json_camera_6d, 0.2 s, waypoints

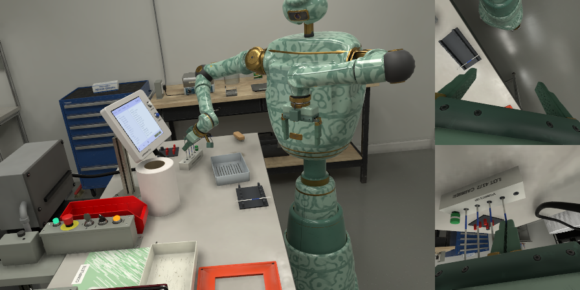R -152 13 1832, -54 59 60, -48 38 -79, 2. L 286 -21 1315, 11 92 37, 74 18 -65, 110. Base. Camera 769, -11 -92 -37
{"right": {"position": [-0.152, 0.013, 1.832], "rotation": [0.694, 0.716, -0.076, -0.476, 0.378, -0.794], "gripper": 0.002}, "left": {"position": [0.286, -0.021, 1.315], "rotation": [0.668, -0.344, 0.660, 0.736, 0.176, -0.654], "gripper": 0.110}, "base": [0.000, 0.000, 0.000]}

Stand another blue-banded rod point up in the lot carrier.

{"right": {"position": [-0.150, 0.018, 1.834], "rotation": [0.694, 0.716, -0.077, -0.476, 0.377, -0.794], "gripper": 0.000}, "left": {"position": [0.286, -0.021, 1.315], "rotation": [0.668, -0.344, 0.660, 0.736, 0.176, -0.654], "gripper": 0.110}, "base": [0.000, 0.000, 0.000]}
